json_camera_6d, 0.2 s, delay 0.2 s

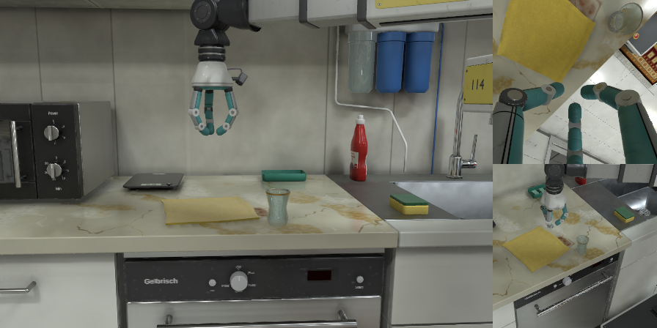R -76 -75 939, -1 99 16, 24 16 -96, 23, tips 0 -24 144, 15 9 143, -15 9 143. Camera 1192, 0 -99 -16
{"arm": {"position": [-0.076, -0.075, 0.939], "rotation": [0.972, -0.030, 0.233, 0.235, 0.158, -0.959], "gripper": 0.023, "thumb": [0.000, -0.024, 0.144], "index": [0.015, 0.009, 0.143], "middle": [-0.015, 0.009, 0.143]}}

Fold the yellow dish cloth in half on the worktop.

{"arm": {"position": [-0.077, -0.060, 0.941], "rotation": [0.972, -0.031, 0.233, 0.235, 0.161, -0.959], "gripper": 0.040, "thumb": [0.000, -0.028, 0.147], "index": [0.024, 0.014, 0.147], "middle": [-0.025, 0.014, 0.147]}}
